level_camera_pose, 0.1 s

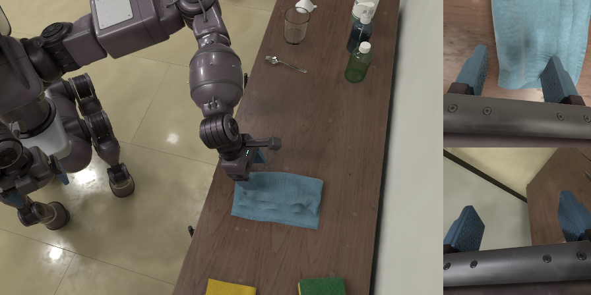R -437 735 358, 0 100 0, 89 0 46, 94. L 39 845 436, 46 88 -15, -32 0 -95, 68. Camera 1691, -4 85 52, 100 5 0
R391684340500600500589500546094 L510711359546588485468500405068

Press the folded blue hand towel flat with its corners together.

R391684339 L509716360546588486473500404068
